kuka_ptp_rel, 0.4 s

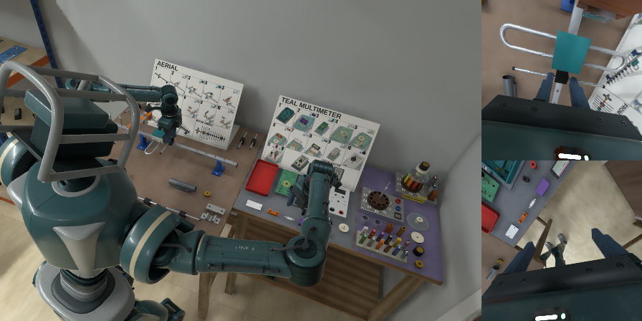R joints 120 68 -123 89 101 -85 40, 459 -440 182, 0 0 -100, -39 -92 0, 110. L joints 91 31 -100 73 94 -81 144, 559 185 102, 0 0 -100, 98 21 0, 32. Torso joints 431. Base. Camera -242 -517 1056, 64 30 -71, 52 -85 11

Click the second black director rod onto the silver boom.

R: PTP_REL {A1 0.14, A2 0.03, A3 0.04, A4 0.04, A5 0.02, A6 -0.16, A7 0.02}
L: PTP_REL {A1 2.67, A2 1.56, A3 -0.94, A4 3.71, A5 1.66, A6 -0.34, A7 -2.55}
SET_torso({t1 -1.0})
